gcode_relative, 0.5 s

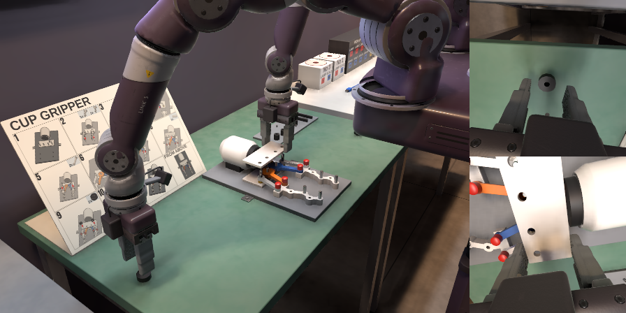R 389 17 84, 0 0 -100, 100 0 0, 57. L 375 514 54, 0 0 -100, 99 -14 0, 44. Base. Camera -127 858 571, 54 -69 -47, -79 -61 -2

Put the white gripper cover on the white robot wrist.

T1 G91 G1 X-0.9 Y-0.5 Z-7.7 A0.0 B0.0 C0.0 S47.3
T2 G91 G1 X-0.1 Y0.1 Z0.0 A0.0 B0.0 C0.0 S44.5
